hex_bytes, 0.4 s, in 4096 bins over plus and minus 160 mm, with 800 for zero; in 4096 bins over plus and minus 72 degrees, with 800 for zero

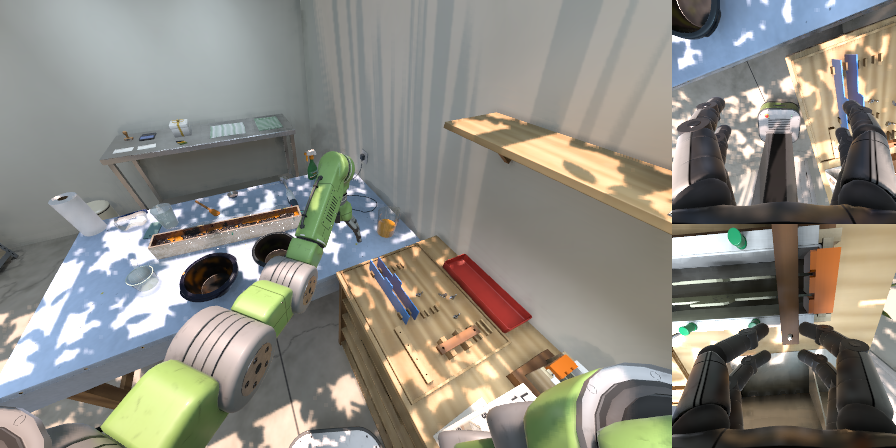R 668 667 -58, 0 100 0, 36 0 -93, 32, tips 18 -24 146, 18 24 146, -18 24 147, -18 -25 147. L 1 544 520, 0 100 0, 100 0 6, 126, tips 18 74 147, 18 -74 147, -18 -74 147, -18 74 147. Base. Camera 837, 0 68 73, 100 0 0

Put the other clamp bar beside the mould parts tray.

7E28478168038037CCBF78008008008008008008008008008008008007FC7FF7FE800800800000800800800800800800800800800800800800800800800
